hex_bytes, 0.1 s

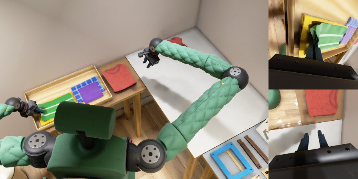R 29 1398 1179, -28 95 14, -53 -27 80, 30. L -660 1562 935, 48 84 25, 74 -54 39, 4. Base. Camera 1620, -3 82 57, 100 4 0

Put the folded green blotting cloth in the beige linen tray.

800800800800800800BAB800800800800800800DD9800800800
